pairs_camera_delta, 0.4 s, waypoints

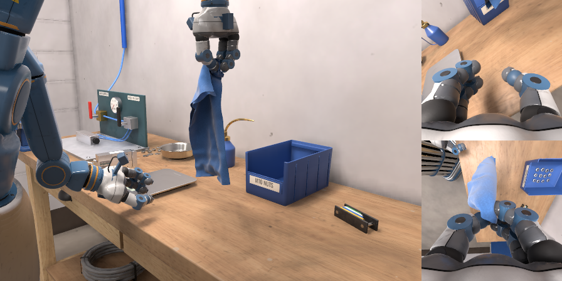R 13 -168 761, 3 97 25, 77 -18 61, 0, tips 0 -8 112, 16 8 114, -16 8 114. L -169 127 872, 81 30 50, 29 53 -80, 30, tips 0 27 116, 15 -25 118, -15 -25 118. Camera 385, 0 -97 -23

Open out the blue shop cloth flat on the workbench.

R: position x=+0 y=+0 z=+0 thumb thumb_x=+0 thumb_y=+4 thumb_z=-2 index index_x=-1 index_y=-4 index_z=-3 middle middle_x=+1 middle_y=-3 middle_z=-2 | L: grip=-1 thumb thumb_x=+0 thumb_y=+0 thumb_z=+0 index index_x=+0 index_y=+0 index_z=+0 middle middle_x=+0 middle_y=+0 middle_z=+0
